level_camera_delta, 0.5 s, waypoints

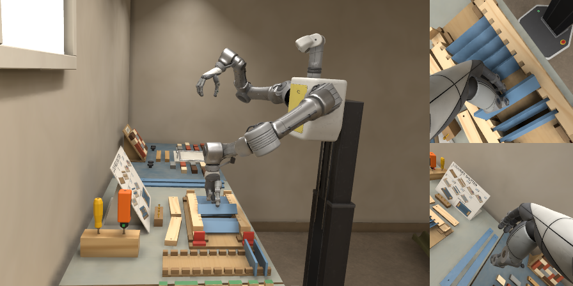R -27 109 2003, 0 100 -1, -94 0 -34, 62, tips 12 12 134, 25 90 136, 6 89 136, -11 90 131. L 44 550 1499, 13 73 -67, 8 -68 -73, 3, tips 17 -40 135, 25 -60 136, 7 -59 135, -11 -46 60. Base. Camera 1475, 1 18 98, 100 -6 0

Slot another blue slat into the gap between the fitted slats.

R500500500500500500501t500500500i500500500r500500500 L502503496500501502497t500486496i498507497m499506497r500500500 B500500500
